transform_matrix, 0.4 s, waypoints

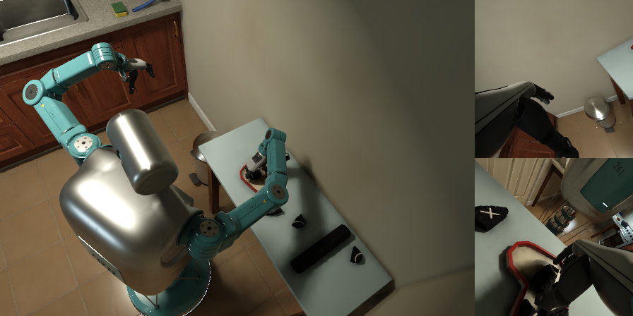R 515 -166 839, 12 -5 -99, -91 40 -13, 46, tips 15 5 124, 15 88 125, 6 44 74. L 431 368 1130, 0 0 -100, -100 0 0, 96, tips 15 12 123, 21 -106 124, 4 -106 125. Base. Camera -112 -418 2055, 45 25 -86, 58 -82 6
right matrix: -0.401 -0.908 0.120 0.515 -0.916 0.398 -0.051 -0.166 -0.001 -0.130 -0.991 0.839; gripper: 0.046; thumb: 0.015 0.005 0.124; index: 0.015 0.088 0.125; middle: 0.006 0.044 0.074
left matrix: 0.000 -1.000 0.000 0.431 -1.000 0.000 0.000 0.368 0.000 0.000 -1.000 1.130; gripper: 0.096; thumb: 0.015 0.012 0.123; index: 0.021 -0.106 0.124; middle: 0.004 -0.106 0.125
base: 0.000 0.000 0.000

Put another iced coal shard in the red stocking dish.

right matrix: -0.409 -0.888 0.208 0.522 -0.913 0.397 -0.096 -0.175 0.002 -0.229 -0.973 0.840; thumb: 0.014 0.005 0.124
left matrix: 0.001 -1.000 0.000 0.431 -1.000 -0.001 0.001 0.368 -0.001 0.000 -1.000 1.130
